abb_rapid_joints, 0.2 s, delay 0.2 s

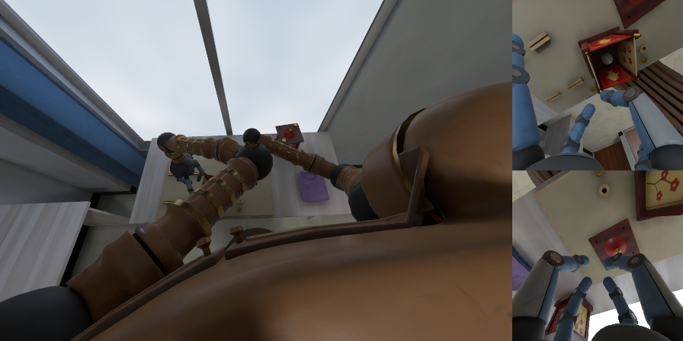R joints 65 35 -104 106 34 -96 43, 531 -167 949, -1 1 -100, 100 5 -1, 45, tips 0 -36 179, 30 0 179, 0 29 179, -30 0 179. L joints -61 68 114 101 -71 -80 40, 542 166 996, -20 0 -98, -5 -100 1, 22, tips 0 20 179, 146 0 157, 0 -21 179, -146 0 158. Torso joints 624. Camera 95 -25 1847, 41 -15 -90, -35 -94 0
T_ROB_R: MoveAbsJ [64.7,34.6,-103.8,106.0,33.9,-95.5,42.8], vmax, fine, tool0;
T_ROB_R: g_MoveTo 45.3;
T_ROB_R: Set_thumb [0.0,-35.6,179.1];
T_ROB_R: Set_index [30.3,0.1,178.7];
T_ROB_R: Set_middle [-0.2,29.3,179.0];
T_ROB_R: Set_ring [-29.7,0.1,179.2];
T_ROB_L: MoveAbsJ [-61.0,68.3,114.4,100.8,-71.2,-79.9,40.4], vmax, fine, tool0;
T_ROB_L: g_MoveTo 21.5;
T_ROB_L: Set_thumb [0.0,20.4,178.5];
T_ROB_L: Set_index [145.8,0.0,157.4];
T_ROB_L: Set_middle [-0.2,-20.7,179.0];
T_ROB_L: Set_ring [-145.7,0.0,157.8];
Set_torso [624.2];

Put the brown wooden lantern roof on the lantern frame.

T_ROB_R: MoveAbsJ [62.1,32.9,-101.6,102.7,32.3,-94.4,45.1], vmax, fine, tool0;
T_ROB_R: g_MoveTo 33.4;
T_ROB_R: Set_thumb [0.0,-30.0,177.4];
T_ROB_R: Set_index [26.0,0.1,176.9];
T_ROB_R: Set_middle [-0.2,25.8,177.1];
T_ROB_R: Set_ring [-25.5,0.1,177.1];
T_ROB_L: MoveAbsJ [-61.1,70.4,118.6,108.4,-65.6,-77.0,47.0], vmax, fine, tool0;
T_ROB_L: g_MoveTo 21.2;
T_ROB_L: Set_thumb [0.0,20.7,178.6];
T_ROB_L: Set_index [145.9,0.0,157.3];
T_ROB_L: Set_middle [-0.2,-20.8,179.0];
T_ROB_L: Set_ring [-145.3,0.0,158.3];
